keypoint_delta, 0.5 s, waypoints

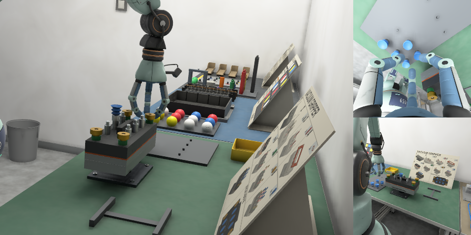R -54 291 1197, -1 100 -1, 10 -1 -100, 35, tips 0 -26 147, 23 13 147, -22 13 146. Base. Camera 401, 3 24 97, 99 -10 0

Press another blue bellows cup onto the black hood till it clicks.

R506542521503500497501500505t500501500i500500500m500500500
